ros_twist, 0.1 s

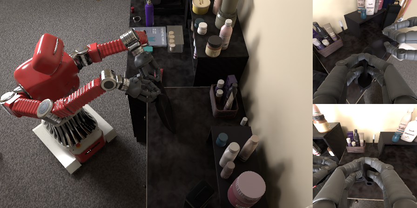R 716 251 274, 58 65 -50, 75 -66 0, 0, tips 18 -4 147, 18 5 148, -18 10 145, -18 -10 146. L 646 325 252, 78 -5 -62, -6 -100 0, 0, tips 19 4 147, 18 -6 148, -18 -8 145, -18 10 146. Camera 1248 -284 1300, -39 40 -83, 72 70 0

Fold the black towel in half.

right_twist: {linear: {x: 0.031, y: -0.047, z: 0.070}, angular: {x: 0.00, y: 0.00, z: 0.00}}
right_gripper: {position: 0.000}
right_thumb: {thumb_x: 0.000, thumb_y: 0.000, thumb_z: 0.000}
right_index: {index_x: 0.000, index_y: 0.000, index_z: 0.000}
right_middle: {middle_x: 0.000, middle_y: 0.000, middle_z: 0.000}
right_ring: {ring_x: 0.000, ring_y: 0.000, ring_z: 0.000}
left_twist: {linear: {x: 0.029, y: -0.062, z: 0.069}, angular: {x: 0.00, y: 0.00, z: 0.00}}
left_gripper: {position: 0.000}
left_thumb: {thumb_x: 0.000, thumb_y: 0.000, thumb_z: 0.000}
left_index: {index_x: 0.000, index_y: 0.000, index_z: 0.000}
left_middle: {middle_x: 0.000, middle_y: 0.000, middle_z: 0.000}
left_ring: {ring_x: 0.000, ring_y: 0.000, ring_z: 0.000}
